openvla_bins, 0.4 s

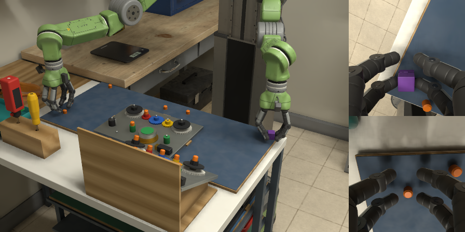R -405 -37 1571, 1 86 50, 54 -43 73, 24, tips 18 -20 146, 18 20 147, -18 20 147, -18 -20 146. L 308 59 1402, -1 93 38, -99 -6 13, 16, tips 18 15 147, 18 -16 147, -18 -19 146, -18 18 146. Base. Camera 793, -1 -86 -50

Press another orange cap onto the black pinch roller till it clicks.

128 134 131 128 128 128 49 128 128 128 128 128 128 128 128 128 128 128 128 128 128 128 128 128 128 2 128 123 128 128 133 128 128 126 128 128 130 128 128 128 128
